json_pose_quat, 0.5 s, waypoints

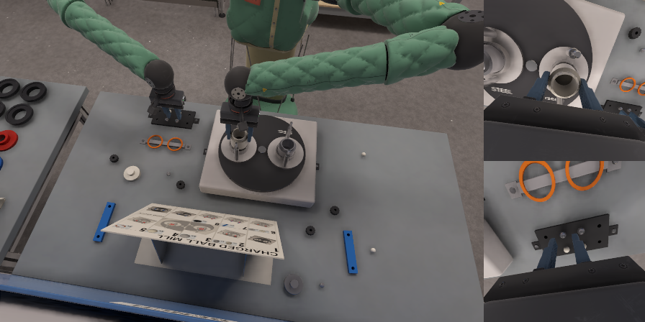R 606 -220 52, 0 0 -100, 14 -99 0, 30. L 677 58 140, 17 2 -99, 14 -99 0, 55. Base. Camera 1129 196 903, -43 -12 -89, -28 96 0
{"right": {"position": [0.606, -0.220, 0.052], "rotation": [0.000, -0.998, -0.070, -0.001], "gripper": 0.030}, "left": {"position": [0.677, 0.058, 0.140], "rotation": [0.006, -0.994, -0.070, -0.086], "gripper": 0.055}, "base": [0.000, 0.000, 0.000]}

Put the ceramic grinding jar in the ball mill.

{"right": {"position": [0.607, -0.218, 0.023]}, "left": {"position": [0.678, 0.056, 0.127], "gripper": 0.045}}
